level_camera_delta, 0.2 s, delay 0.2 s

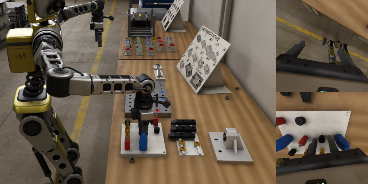R 29 647 1048, 0 100 0, 24 0 -97, 36. L -222 508 1837, 0 100 0, 24 0 -97, 110. Base. Camera 690, 1 41 91, 100 -2 0

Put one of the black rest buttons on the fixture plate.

R500507500500500500500 L500500500
